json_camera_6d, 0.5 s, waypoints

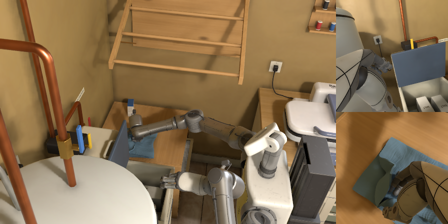R -233 144 2264, -66 29 70, 75 38 54, 34, tips 14 25 134, 25 75 135, 7 76 135, -11 76 131. L 41 266 1332, -30 37 88, 94 29 20, 104, tips 9 10 133, 25 -112 135, 6 -113 135, -11 -113 131. Camera 1595, 4 -78 -63
{"right": {"position": [-0.233, 0.144, 2.264], "rotation": [0.104, -0.877, 0.468, 0.748, 0.379, 0.544], "gripper": 0.034, "thumb": [0.014, 0.025, 0.134], "index": [0.025, 0.075, 0.135], "middle": [0.007, 0.076, 0.135], "ring": [-0.011, 0.076, 0.131]}, "left": {"position": [0.041, 0.266, 1.332], "rotation": [0.184, -0.882, 0.433, 0.936, 0.291, 0.197], "gripper": 0.104, "thumb": [0.009, 0.010, 0.133], "index": [0.025, -0.112, 0.135], "middle": [0.006, -0.113, 0.135], "ring": [-0.011, -0.113, 0.131]}}

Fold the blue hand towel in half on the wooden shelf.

{"right": {"position": [-0.242, 0.099, 2.299], "rotation": [0.237, -0.845, 0.479, 0.560, 0.522, 0.643], "gripper": 0.034, "thumb": [0.015, 0.026, 0.134], "index": [0.025, 0.075, 0.136], "middle": [0.006, 0.077, 0.135], "ring": [-0.011, 0.077, 0.131]}, "left": {"position": [0.041, 0.265, 1.333], "rotation": [0.183, -0.883, 0.433, 0.936, 0.291, 0.197], "gripper": 0.104, "thumb": [0.009, 0.010, 0.133], "index": [0.025, -0.112, 0.135], "middle": [0.006, -0.113, 0.135], "ring": [-0.011, -0.113, 0.131]}}
